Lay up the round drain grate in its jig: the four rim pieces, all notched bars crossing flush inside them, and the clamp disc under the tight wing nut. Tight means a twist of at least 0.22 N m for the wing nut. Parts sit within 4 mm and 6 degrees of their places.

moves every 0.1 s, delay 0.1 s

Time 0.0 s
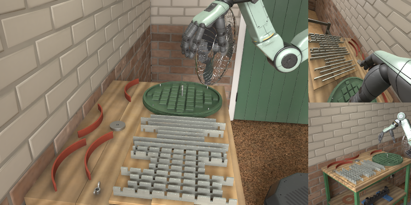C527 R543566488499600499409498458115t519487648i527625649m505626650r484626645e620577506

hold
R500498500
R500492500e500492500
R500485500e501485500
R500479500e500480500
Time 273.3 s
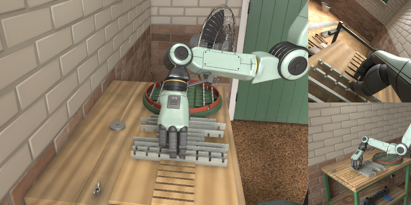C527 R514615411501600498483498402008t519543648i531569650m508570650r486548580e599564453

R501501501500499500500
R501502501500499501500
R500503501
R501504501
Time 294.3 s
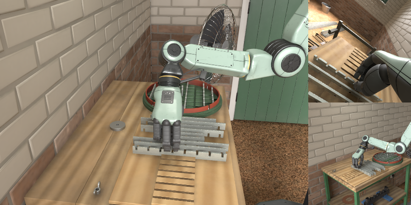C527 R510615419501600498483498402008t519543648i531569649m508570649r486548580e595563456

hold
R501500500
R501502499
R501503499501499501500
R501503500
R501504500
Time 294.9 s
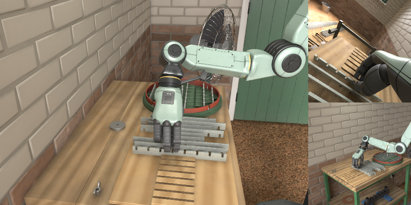C527 R510616419500600498483498401008t519543648i531569649m508570649r486548580e596563456

R501505500
R500504499
R500504499
R500504499
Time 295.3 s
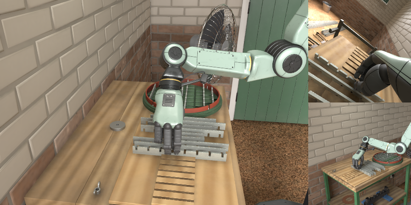C527 R510617419500600499484499401008t519543648i531569649m508570649r486548580e596563456

R500504500
R500503500
hold
R500501500
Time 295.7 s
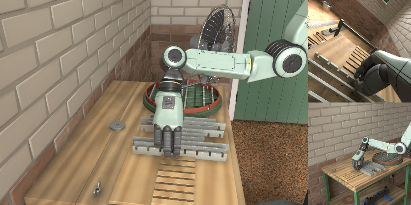C527 R510619419500600499484499401008t519543648i531569649m508570649r486548580e596563455

Rt501500500
hold
hold
R500501501t500502500i500499500m500498500
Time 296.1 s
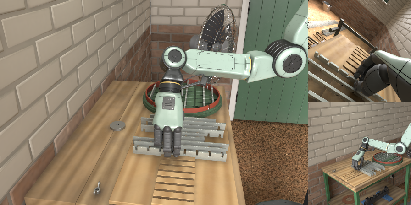C527 R510619419500600499484499401008t519543648i531569649m508570649r486548580e596563455

R499501502t500505499m500499500r500500499
R500500503t501514496i499495499m500495498r500500497
R501500502t502523491i498490496m499490495r500500496
Rt503526489i497487495m499487494r500500496
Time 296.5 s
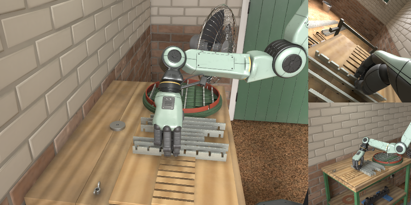C527 R510619419500600499484499401002t520547648i531568649m508568649r486549578e596563456

R500500501t503524490m499487494r500500497
Ri498487495r500500497
Rr500501497
R500500500r500501497
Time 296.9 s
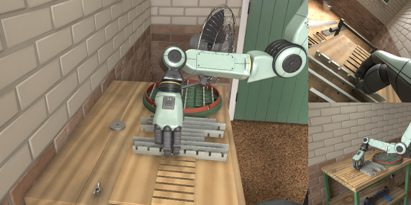C527 R510620420500600499484498401000t519549647i530567649m507567649r486549573e596563456

Rr500501497
hold
Rr500501497
hold
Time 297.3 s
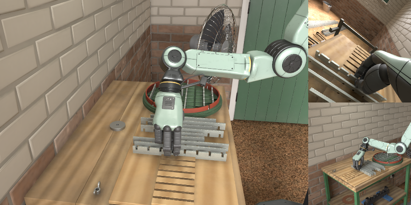C527 R510620420500600499484498401000t520549647i530567649m507567649r486550570e596563456

R500499500
R500498500
R500496500
R500494501
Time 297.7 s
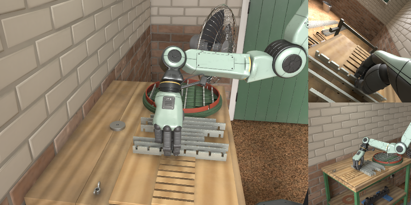C527 R510619420500600499484499401000t520549647i530567649m507567649r486551568e596563456

R500492501
R500489501
R501486501
R501484502
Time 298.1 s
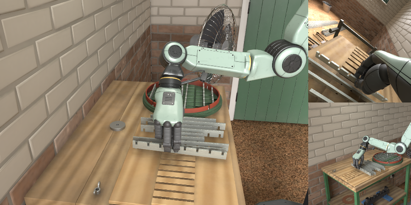C527 R510615420499600499484499401000t520549647i530567649m507567649r486551568e596563456

R501479505500501499500
R501475510500503499500
R505478520499508499500
R509483529499514498500
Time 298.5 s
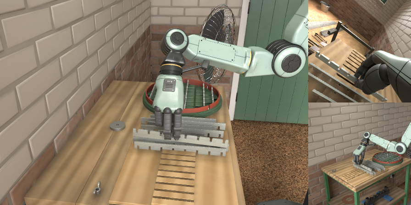C527 R511606423500600498480498402000t520549647i530567649m507567649r486551568e597563457

R510488533499516498500
R509492534499516498500
R509494532500516498500
R510495530500517499500
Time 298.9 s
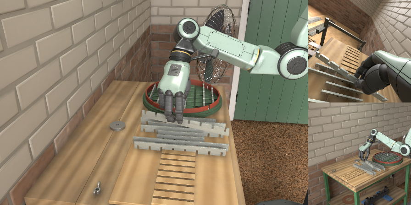C527 R515602436501600496460497409000t520549647i530567649m507567649r486551568e605567461

R511496531500517499500
R510497532499516499500
R509498532499516499500
R509499532500516499500
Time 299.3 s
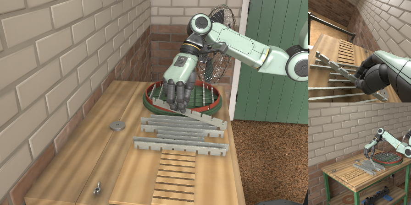C527 R520600452501600494435497424000t520549647i530567649m507567649r486551568e614569464

R510499532500516499500
R511499532500517499500
R512500534500517500500
R512501535500516500500
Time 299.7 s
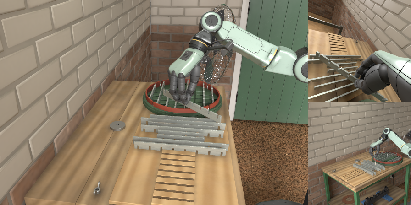C527 R525600466501600493418497443000t520549647i530567649m507567649r486551568e622571464

R512501535501516500500
R512500533501516500500
R511500532500516500500
R511500532500517499500
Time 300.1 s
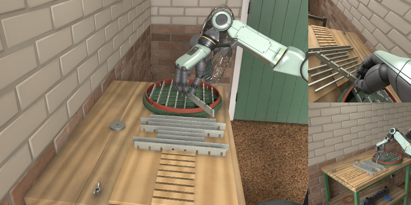C527 R530600481498600493406496465000t520549647i530567649m507567649r486551568e629572464

R512499533501517499500
R514498535501516500500
R514499537501516500500
R513500540501516500500
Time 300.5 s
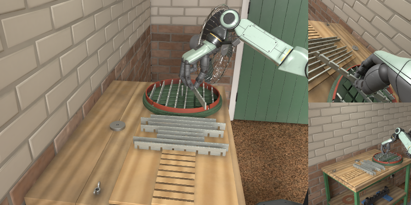C527 R536600497497600493401496490000t520549647i530567649m507567649r486551568e633573463

R511502542500514500500
R509505543500512500500t502523490i497486494r500501500
R507508539501509500500
R505512532501506499500
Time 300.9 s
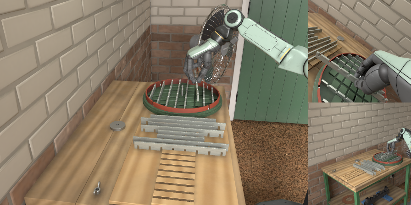C527 R540602513495600493400496509000t520549647i530567649m507567649r486551568e633573464

R502516520501503499500
R500517509501501500500
R500514502
R500509500
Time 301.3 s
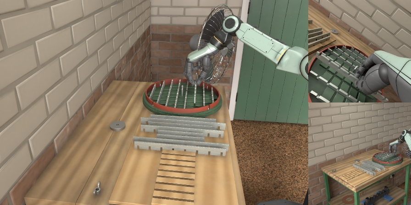C527 R542609523495600494401496515000t519549647i530567649m507567649r486552568e632572466

R500504499
hold
hold
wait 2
R500499500500500501500
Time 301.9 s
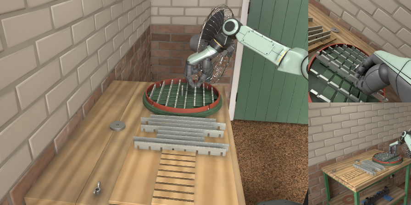C527 R542611523495600495401496515000t519549647i530567649m507567649r486552568e633572466

hold
R501500499501500502500
hold
hold
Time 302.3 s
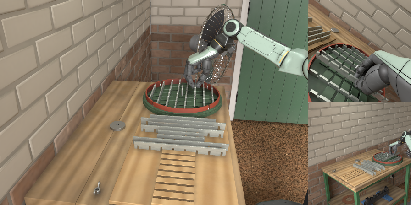C527 R542612523493600496401494515000t519549647i530567649m507567649r486552568e634573465

R500499500500500501500
hold
hold
R501499499
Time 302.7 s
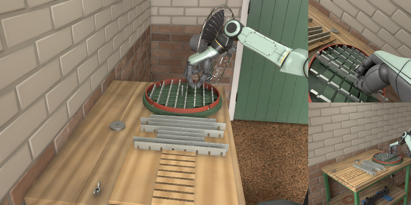C527 R542612523492600496401493515000t519549647i530567649m507567649r486552568e634573464

hold
Rt501523490
hold
R499500500
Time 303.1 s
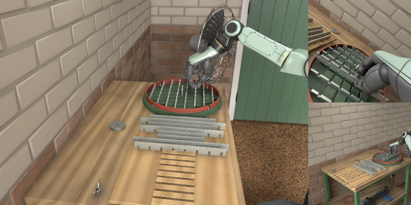C527 R542611522492600496401493515000t519549647i530567649m507567649r486552568e634573464

R499501500
R500502500
R500502500
R500503500
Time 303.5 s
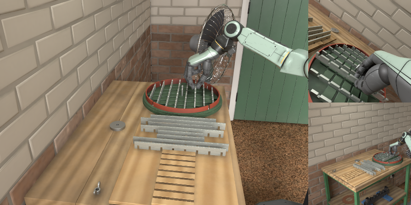C527 R542612522492600496401493515000t519549647i530567649m507567649r486552568e634573464

R500503500
R500503500
R500503500
R500503500
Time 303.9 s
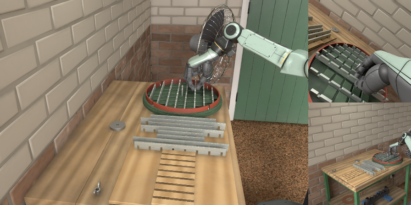C527 R541614523492600496401493515000t519549647i530567649m507567649r486552568e634573464

R500503500
R500502500
R500501499
R500501499
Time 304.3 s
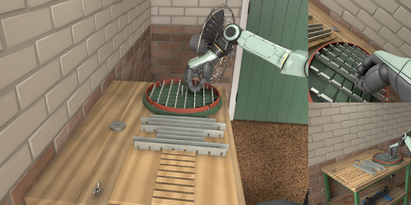C527 R541616522492600496401493515000t519549647i530567649m507567649r486552568e635573464

hold
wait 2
R501500500
R501501501
R500502501
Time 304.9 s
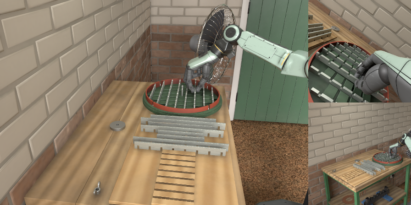C527 R541616522492600496401493515000t519549647i530567649m507567649r486552568e635573464

R500502500
R500502500
R500502500
R500501500
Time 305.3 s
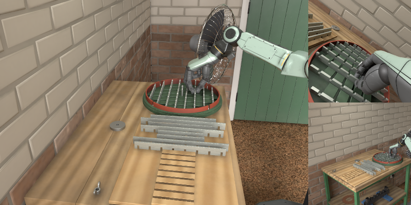C527 R542618523492600496401493515000t519549647i530567649m507567649r486552568e635573464

R500500500
R500501500
R500501499
hold
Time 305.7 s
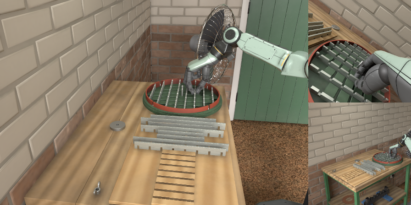C527 R541618523492600496401493515000t519549647i530567649m507567649r486552568e635573464

hold
hold
R500500500
hold
Rt500522490
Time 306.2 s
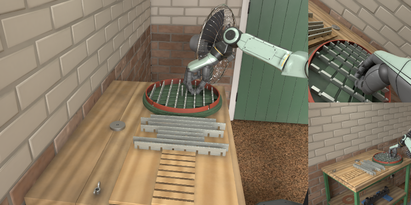C527 R541619522492600496401493515000t519549647i530567649m507567649r486552568e635573463

hold
R500500500t500511496i499493497m500494497
Rt501500500i500501500m500500501
Rt500499500m500501500
Ri500501500
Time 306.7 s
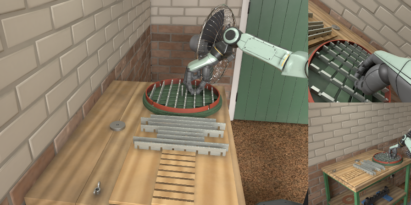C527 R541618522492600496401493515002t519547648i530568649m507567650r486552568e635573463

hold
hold
hold
hold
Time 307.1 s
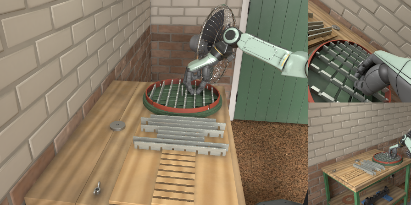C527 R541619522492600496401493515003t519547648i530569649m507568649r486552568e635573464

R500494500e501494499
R500485500e501485499
R500478500e501479499
R500476500t500499500m500501500r500499503e501478499
R500477500t500497501r500499506e501479499
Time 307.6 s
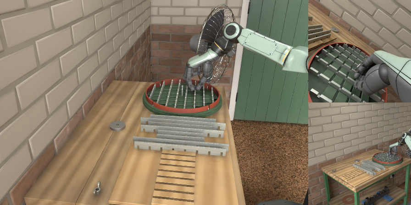C527 R541613522492600496401493515002t519547647i530569649m507568649r486552568e635567463

R500482500t500496501i501501501m501501501r500499506e501480499
R500490500m501501501r500499506e501486499
Rr500499505
Rr500498505
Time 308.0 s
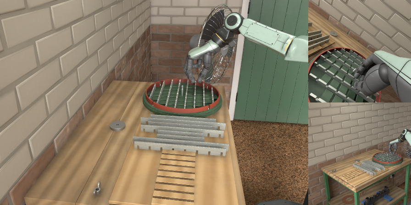C527 R541605522492600496401493515006t519544648i530569650m508569650r486550574e635559463

Rr500499503
hold
hold
R499500498501502500500
R498499495501504500500
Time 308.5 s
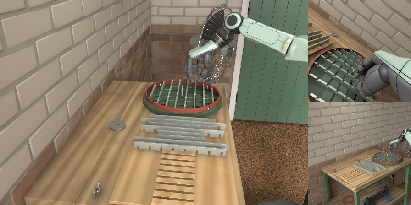C527 R542605522492600496401493515007t519543648i531570650m508569650r487548579e635559463

R497498492500506500500
R496498489500508499500
R495499485501511498500
R493500481501514498500
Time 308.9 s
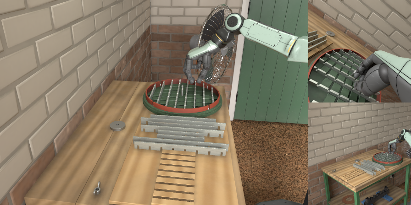C527 R540604519493600497403494524007t519543648i531570650m508569650r486548580e637559461

R493500479501516498500
R493499480501516499500
R494499481500516499500
R494499481500516499500
